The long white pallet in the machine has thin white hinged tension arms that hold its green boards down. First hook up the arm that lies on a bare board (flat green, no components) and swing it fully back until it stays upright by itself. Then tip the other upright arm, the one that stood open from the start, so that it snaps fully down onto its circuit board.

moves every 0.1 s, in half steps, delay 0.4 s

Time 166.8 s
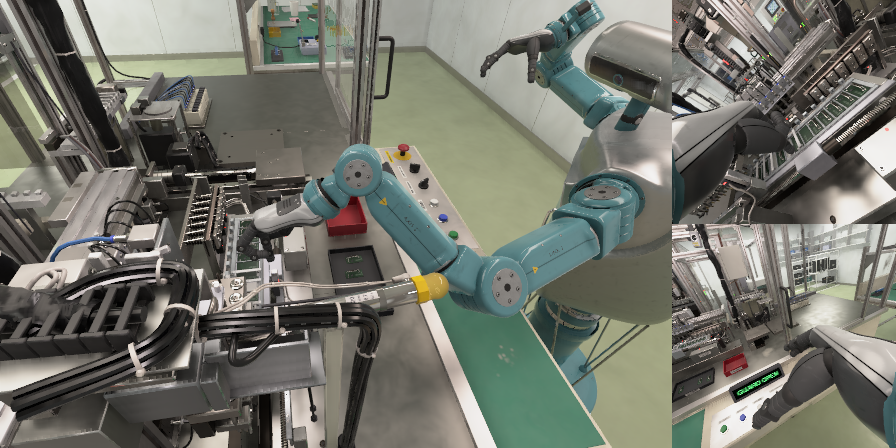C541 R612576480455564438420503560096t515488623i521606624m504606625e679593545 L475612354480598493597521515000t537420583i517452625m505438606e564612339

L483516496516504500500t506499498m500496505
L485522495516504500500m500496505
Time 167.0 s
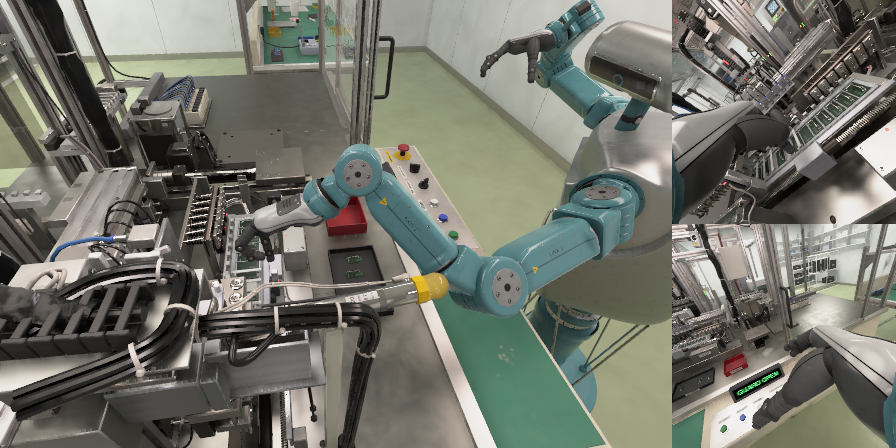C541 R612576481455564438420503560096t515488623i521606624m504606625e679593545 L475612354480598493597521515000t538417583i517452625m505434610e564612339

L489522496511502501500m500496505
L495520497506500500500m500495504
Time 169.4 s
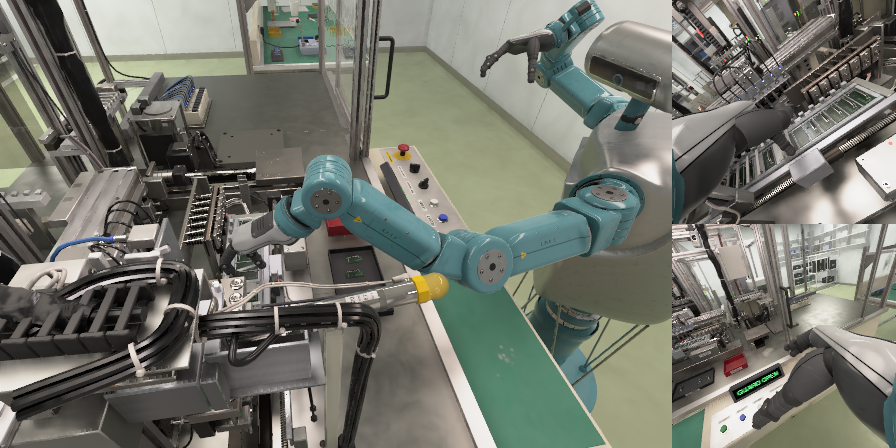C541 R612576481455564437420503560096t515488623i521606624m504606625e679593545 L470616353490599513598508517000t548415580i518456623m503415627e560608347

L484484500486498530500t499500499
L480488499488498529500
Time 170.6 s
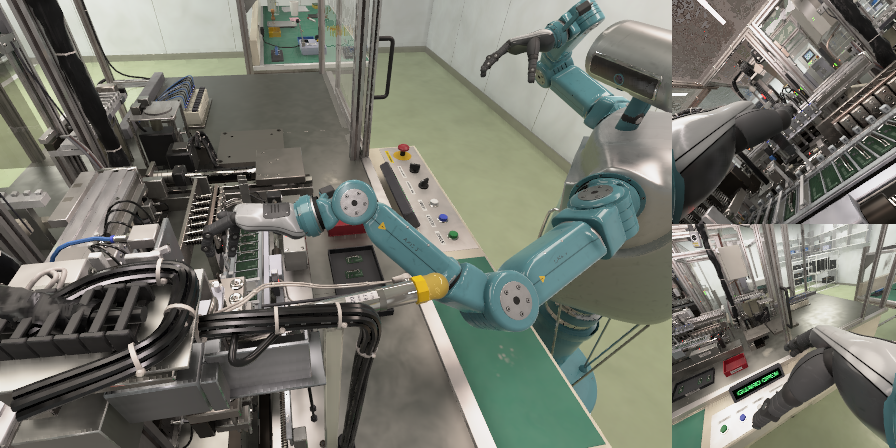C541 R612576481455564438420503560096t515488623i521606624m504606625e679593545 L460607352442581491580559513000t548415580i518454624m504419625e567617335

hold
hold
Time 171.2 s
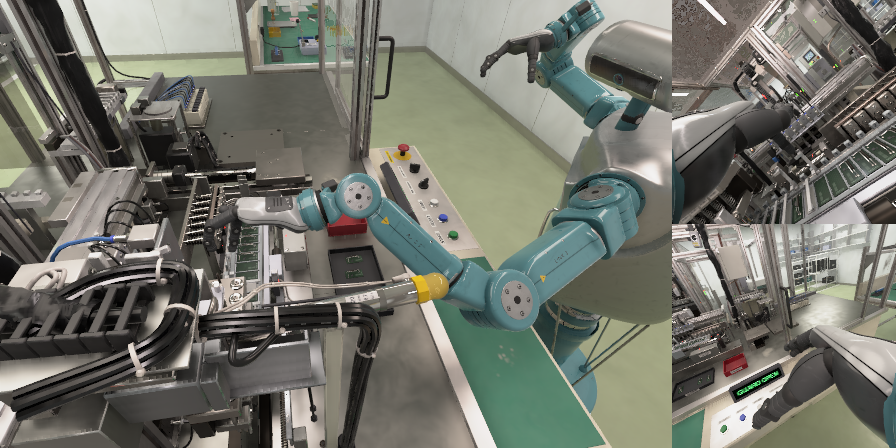C541 R612576481455564438420503560096t515488623i521606624m504606625e679593545 L461604352442581491580559513000t548415581i517452625m504419625e567616334

L483510462
L489516478t499500499
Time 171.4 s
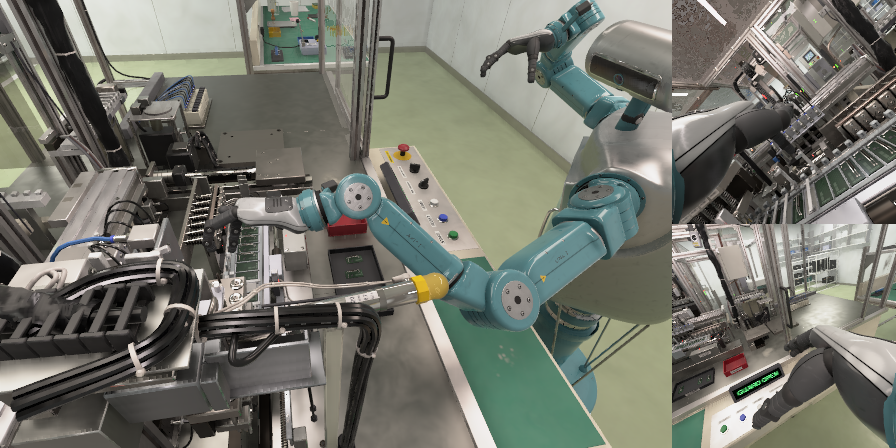C541 R612576481455564437420503560096t515488623i521606624m504606625e679593545 L461604351442581491580559513000t548415581i517452625m504419625e567616334

L496518493
L503518497t501500501
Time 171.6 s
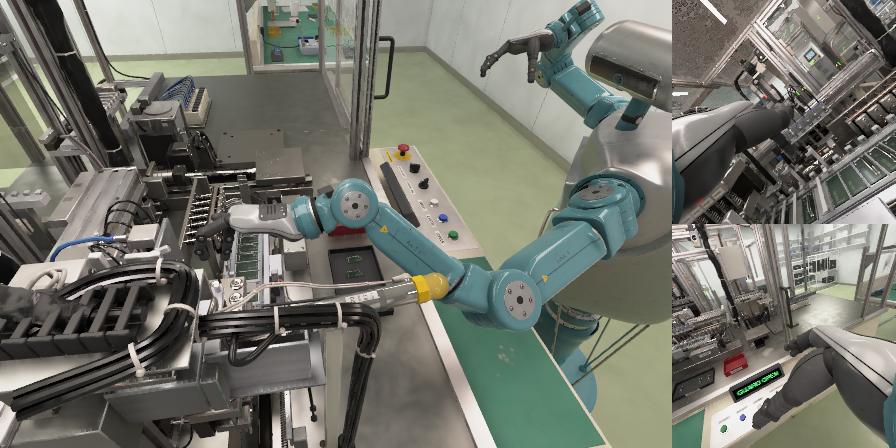C541 R612576480455564438420503560096t515488623i521606624m504606625e679593545 L459604345442581491580559513000t548415581i517452625m504419625e567615334

L517510501
L531504502
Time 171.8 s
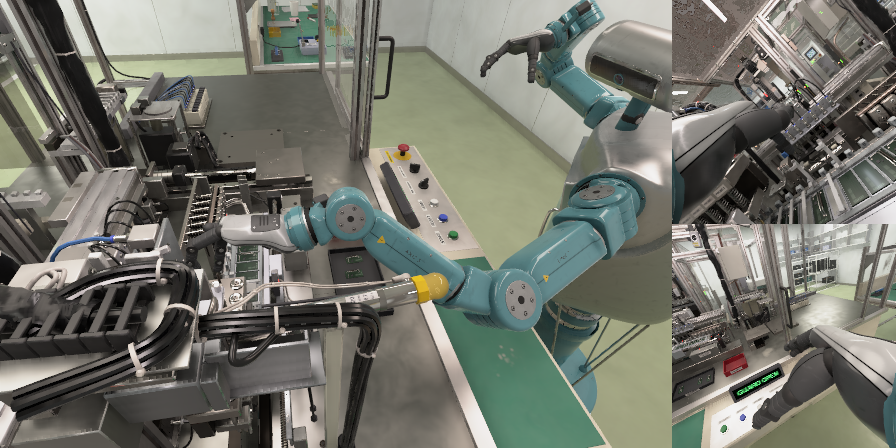C541 R612576481455564438420503560096t515488623i521606624m504606625e679593545 L457605341442581491580559513000t547415580i517452625m504419625e567614334

L539506506
L541510507
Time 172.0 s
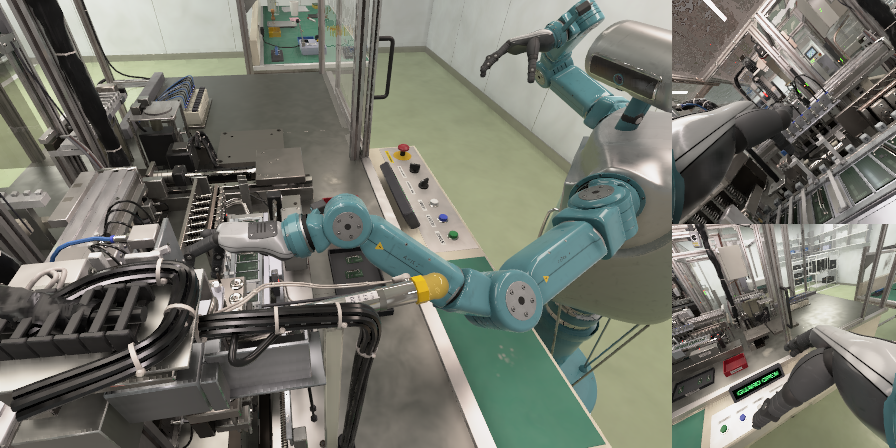C541 R612576481455564438420503560096t515488623i521606624m504606625e679593545 L457607340442581491580559513000t547415579i517452625m504419625e568615333

L538518507
L533522508e548418461
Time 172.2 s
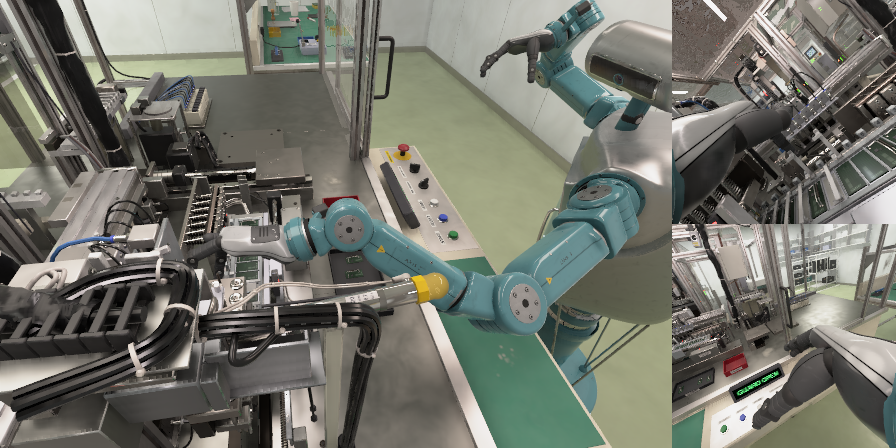C541 R612576481455564437420503560096t515488623i521606624m504606625e679593545 L458608340442581491580559513000t548415580i517452625m504419625e569615331

L528526508
L521528503
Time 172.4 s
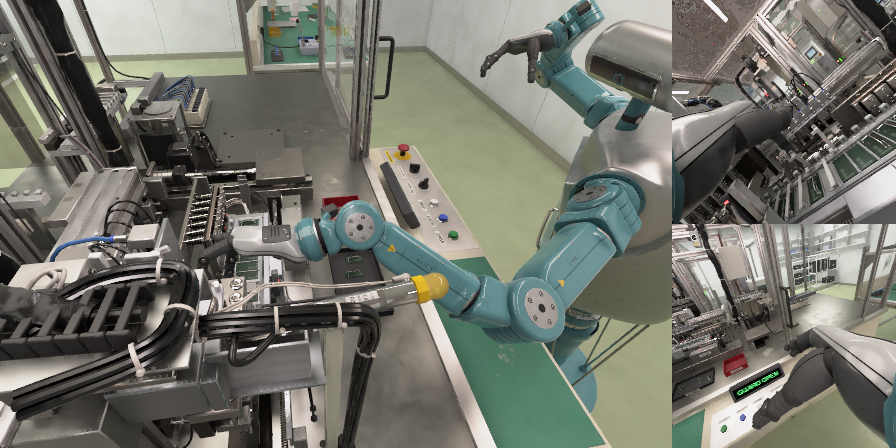C541 R612576480455564437420503560096t515488623i521606624m504606625e679593545 L462609340442581491580559513000t548415581i517452625m504419625e573613326

L513526500
L510520499
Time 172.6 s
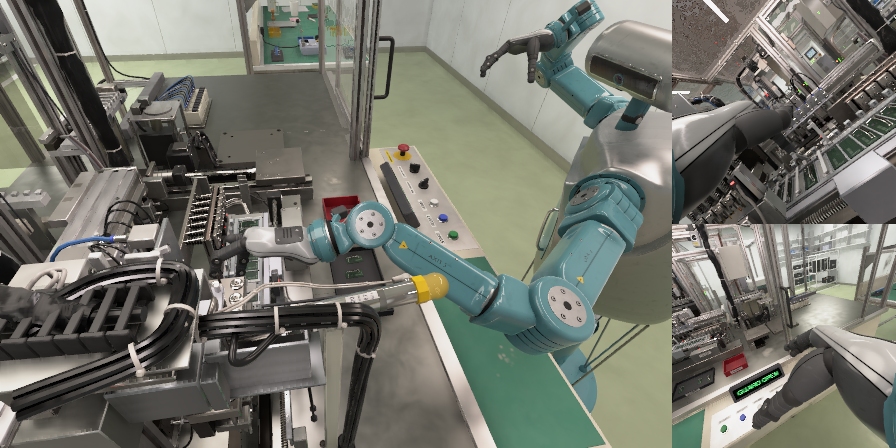C541 R612576481455564437420503560096t515488623i521606624m504606625e679593545 L466610341442581490580559513000t548415581i517452625m504419625e579605320

L504514502
hold
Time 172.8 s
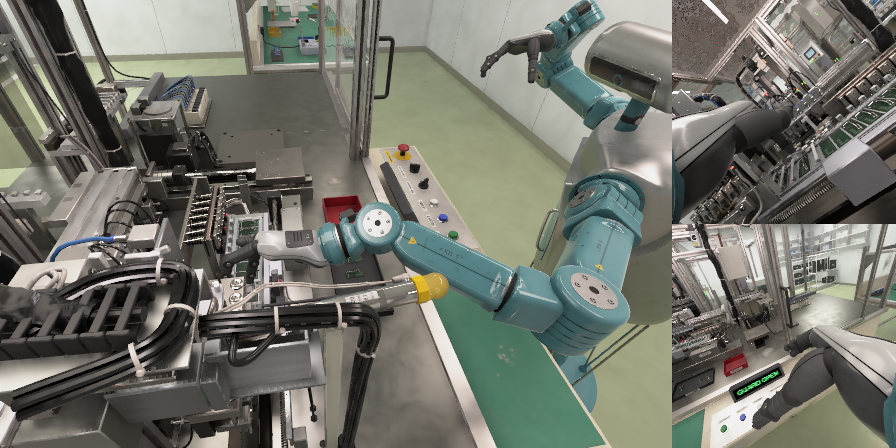C541 R612576481455564437420503560096t515488623i521606624m504606625e678593545 L469613342442581491580559513000t548415581i517452625m504419625e582598318

L500502500
Lt499500499
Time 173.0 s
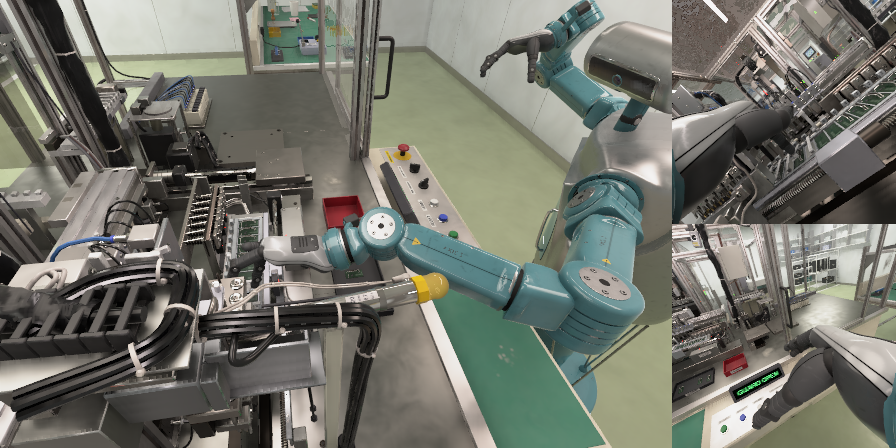C541 R612576480455564437420503560096t515488623i521606624m504606625e678593545 L471616342442581491580559513000t548415581i517452625m504419625e584595317

hold
Lt499500499
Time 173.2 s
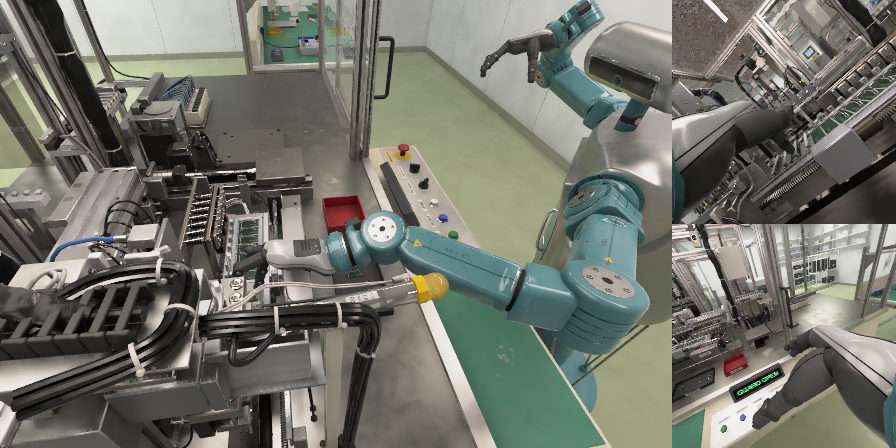C541 R612576481455564437420503560096t515488623i521606624m504606625e678593545 L472618342442581491580559513000t548415581i517452625m504419625e585595317

L502498499
L506486500t501500501
L514468504t501500501
L531444508
L547428512500500497500
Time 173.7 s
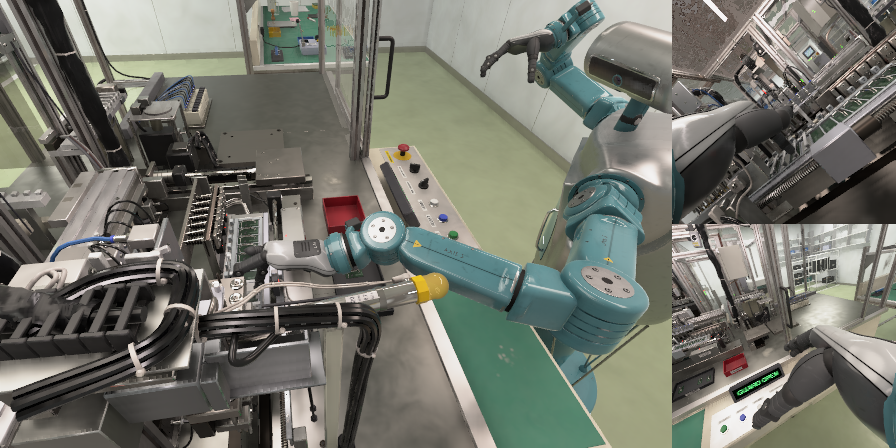C541 R612576481455564438420503560096t515488623i521606624m504606625e678593545 L472618342442581491580559513000t547415580i517452625m504419625e585595317

L561422516502500493500
L565424518502500490500
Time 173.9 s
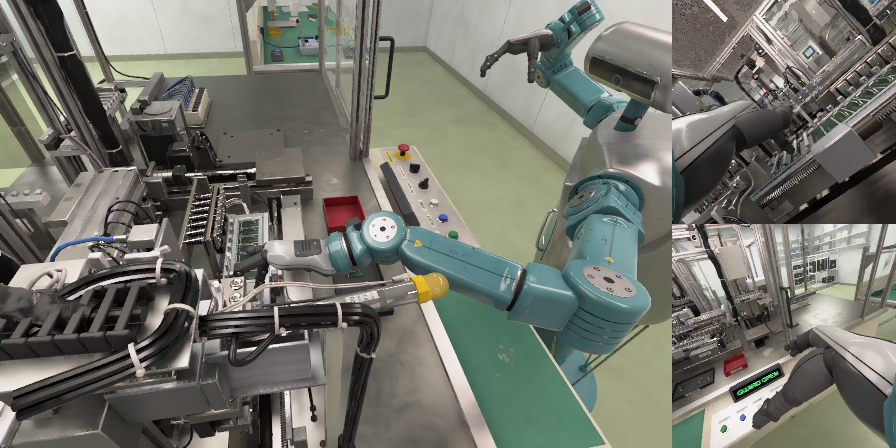C541 R612576480455564438420503560096t515488623i521606624m504606625e678593545 L472617342442581491580559513000t547415580i517452625m504419625e585594317

L561436516501500492500
L551450514500500494500
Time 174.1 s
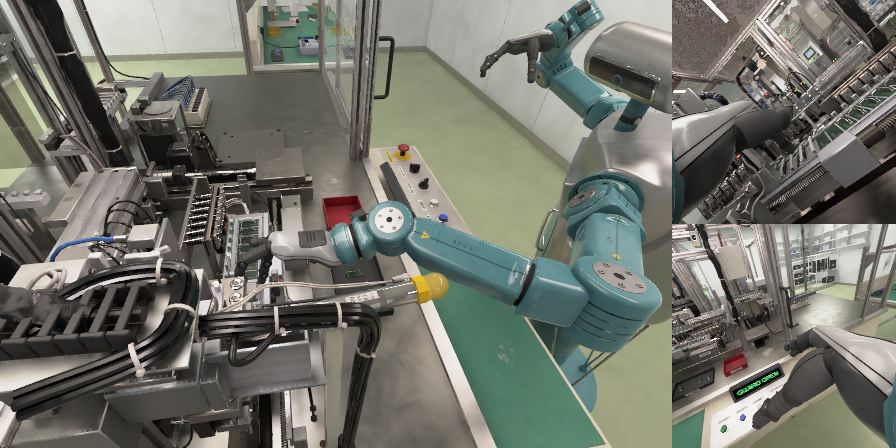C541 R612576481455564438420503560096t515488623i521606624m504606625e678593545 L475611343442581491580559513000t548415581i517452625m504419625e587591316

L536468508
L521482506500500497500
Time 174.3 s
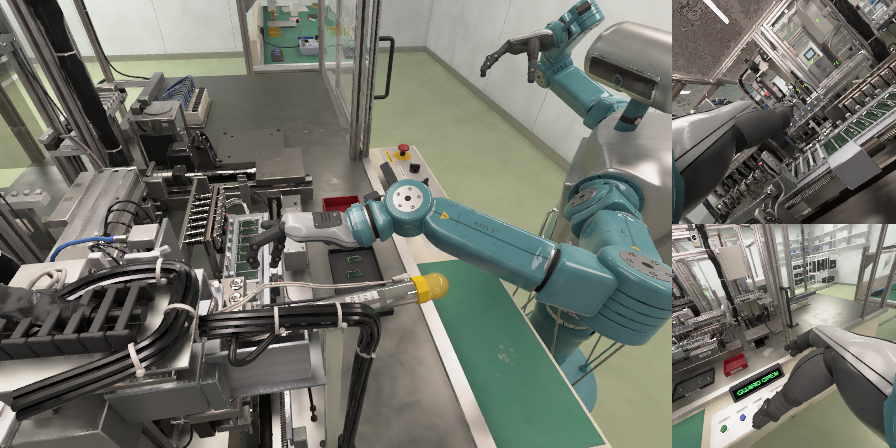C541 R612576481455564438420503560096t515488623i521606624m504606625e678593545 L481603345444582491581557513000t548415581i517452625m504419625e591585315

L508494503
L503498500
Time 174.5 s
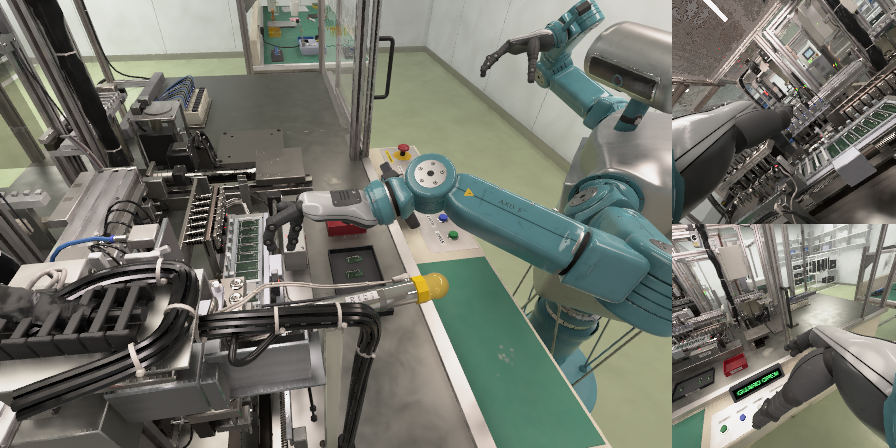C541 R612576481455564438420503560096t515488623i521606624m504606625e678593545 L488596346446584491583555513000t548415581i517452625m504419625e596580315

hold
L500500500
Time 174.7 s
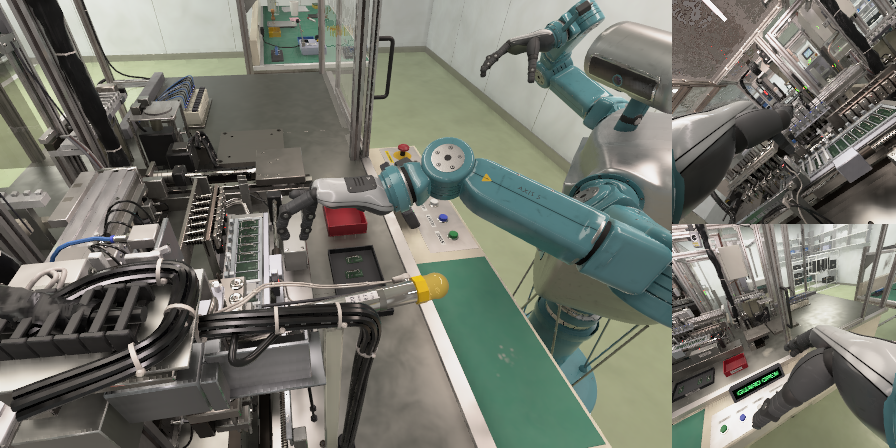C541 R612576481455564437420503560096t515488623i521606624m504606625e678593545 L492592347447584491583554514000t548415581i517452625m504419625e599577314

Lt500501500
Lt505505506i499491502m500499500
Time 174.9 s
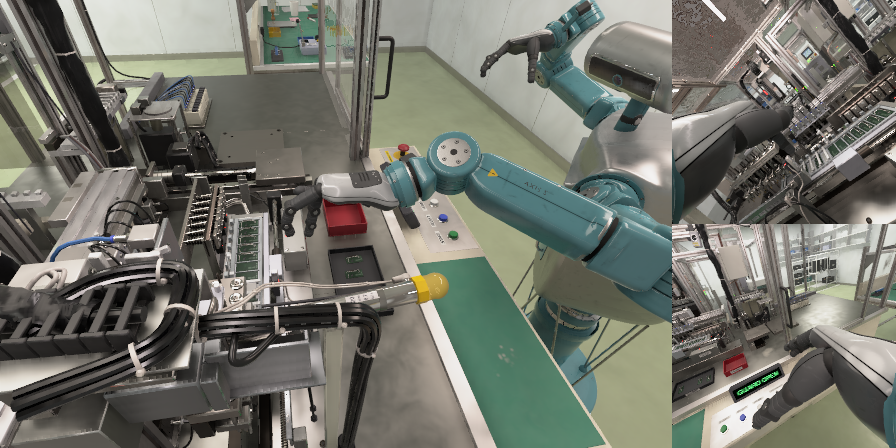C541 R612576481455564437420503560096t515488623i521606624m504606625e678593545 L494591348448585491584553513000t548415581i517452625m504419625e599576314

Lt510527527i499473505m500492501
Lt493563544i502455503m500483501
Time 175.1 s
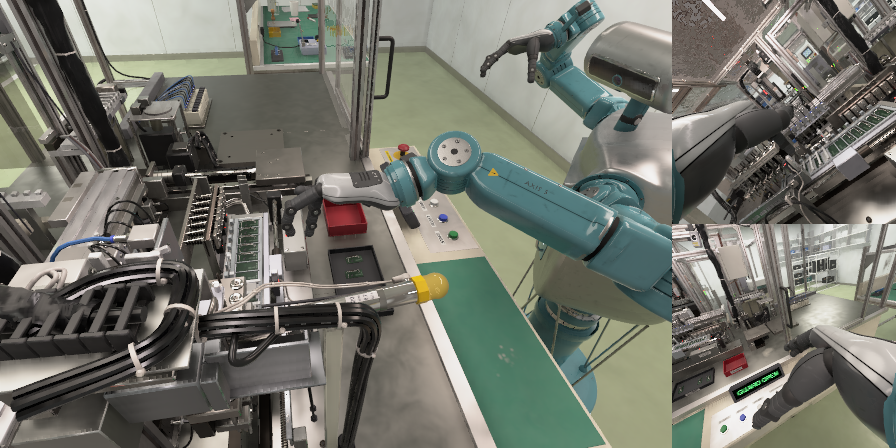C541 R612576481455564438420503560096t515488623i521606624m504606625e678593545 L494591348448585491584553513000t548415581i517452625m504419625e599576314

Lt468585536i504458499m500478500
Li505473497m500483499
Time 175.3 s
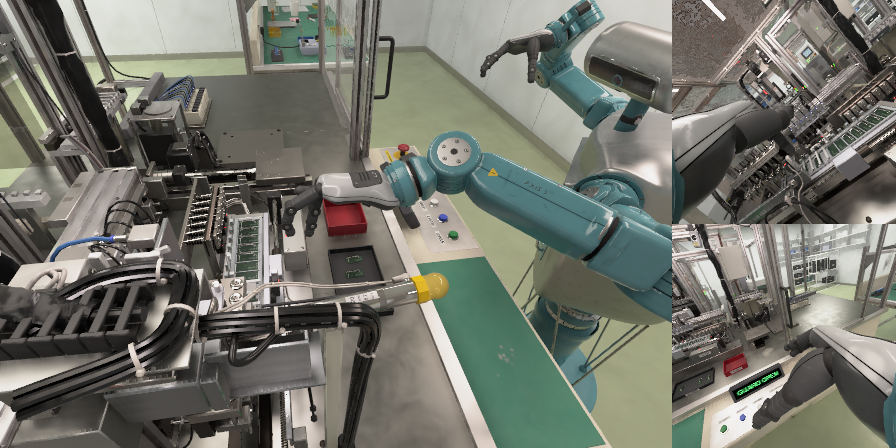C541 R612576481455564438420503560096t515488623i521606624m504606625e678593545 L494591348448585491584553514000t548415581i517452625m504419625e599576314

Lt470538501i503482496
Lt487518496
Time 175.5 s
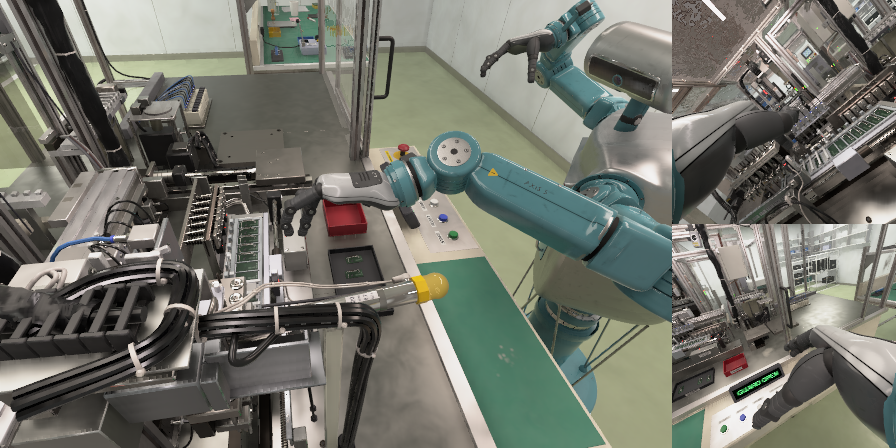C541 R612576481455564438420503560096t515488623i521606624m504606625e678593545 L494591348448585491584553514000t556429597i516434628m504414626e599576314

Lt493509497
hold
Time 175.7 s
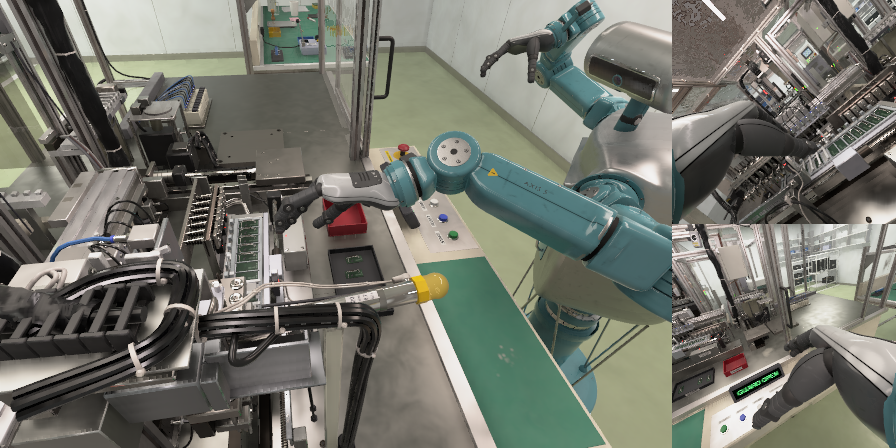C541 R612576481455564438420503560096t515488623i521606624m504606625e678593545 L494591348448585491584553513066t537485627i519407628m504400626e599576314

Lt498502499
hold
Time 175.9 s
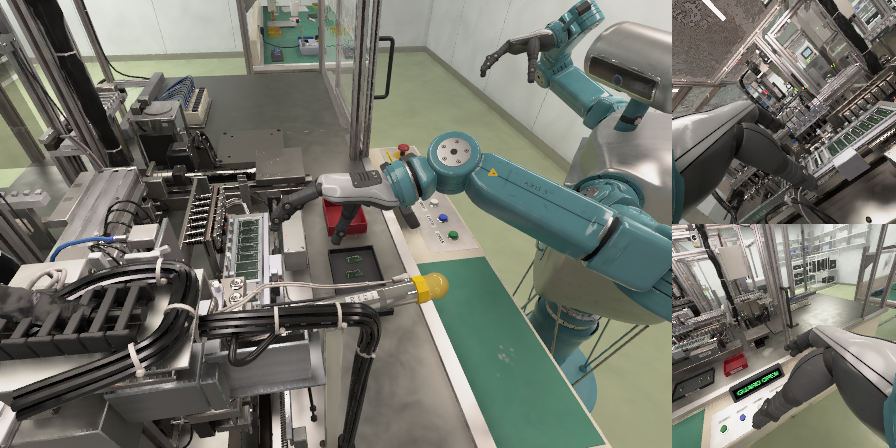C541 R612576481455564438420503560096t515488623i521606624m504606625e678593545 L494591348448585491584553513094t520505625i521398625m504395626e599576314

hold
hold
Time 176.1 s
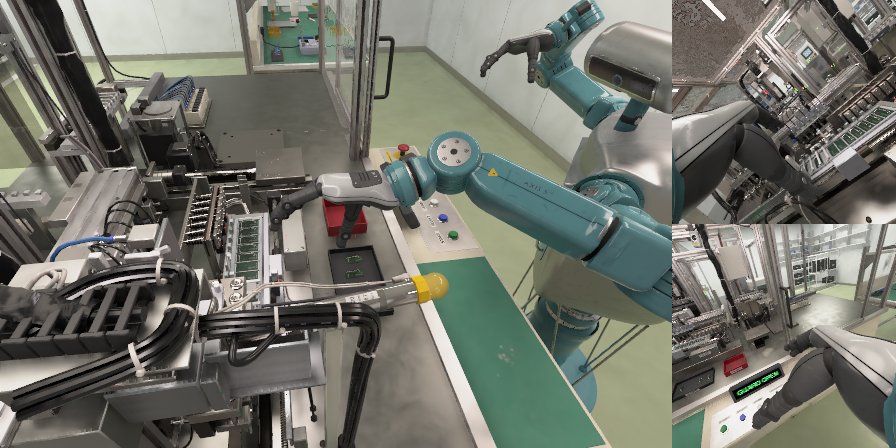C541 R612576481455564438420503560096t515488623i521606624m504606625e678593545 L494591348448585491584553514096t516511624i521396625m504394626e599576314

hold
hold
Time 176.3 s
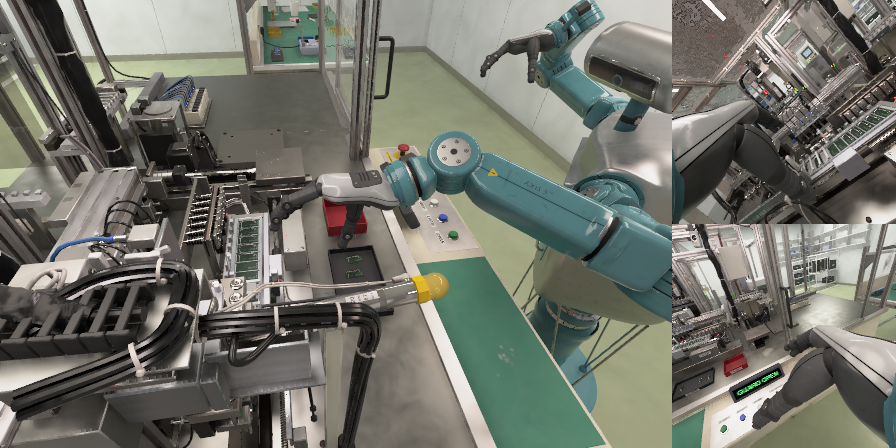C541 R612576481455564438420503560096t515488623i521606624m504606625e678593545 L494591348448585491584553514096t515512623i521396625m504394626e599576314

hold
hold
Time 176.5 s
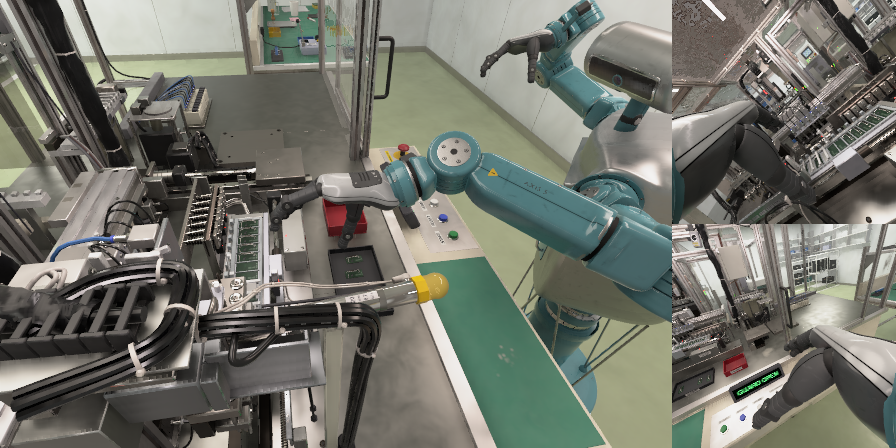C541 R612576481455564438420503560096t515488623i521606624m504606625e678593545 L494591348448585491584553514096t515512623i521396625m504394626e599576314

hold
hold
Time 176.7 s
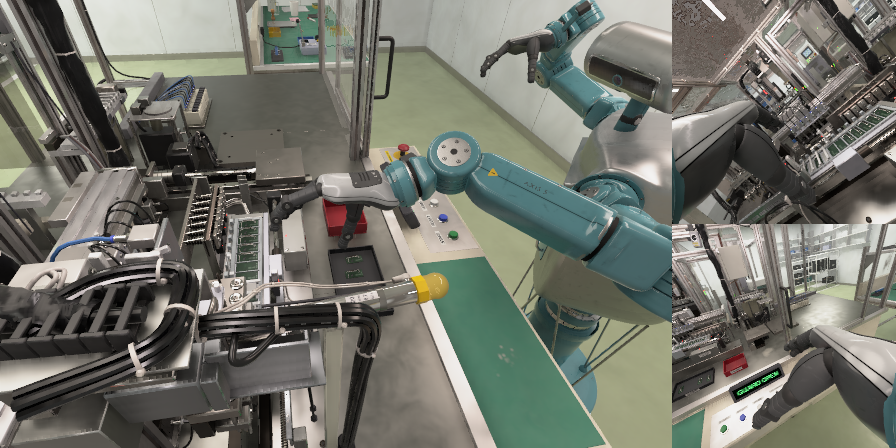C541 R612576481455564438420503560096t515488623i521606624m504606625e678593545 L494591348448585491584553514096t515512623i521396625m504394626e599576314

hold
hold
